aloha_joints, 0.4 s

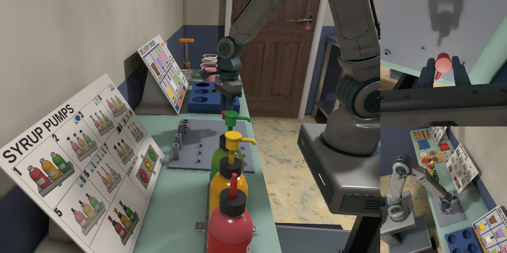R joints -6 19 -28 126 16 38 -60, 432 -104 882, 1 -1 -100, 45 -89 1, 29. Torso joints 455. Camera 471 778 1265, 9 -89 -45, -100 -10 0
[-0.107, 0.335, -0.490, 2.194, 0.280, 0.663, -1.046, 0.26, 0.455]

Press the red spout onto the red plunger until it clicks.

[-0.274, 0.129, -0.541, 2.112, 0.101, 0.919, -0.789, 0.00, 0.455]
